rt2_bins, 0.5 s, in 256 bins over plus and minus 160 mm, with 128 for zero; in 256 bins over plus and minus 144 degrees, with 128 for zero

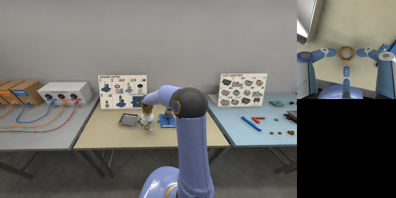R 479 146 870, 2 0 -100, -18 -98 -1, 56, tips 0 -36 138, 31 18 137, -31 18 137. Base. Camera 27 149 1492, 78 -2 -63, -3 -100 0

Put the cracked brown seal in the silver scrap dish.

0 127 128 116 128 129 128 155 128 128 128 128 128 128 128 128 128 128 128 128
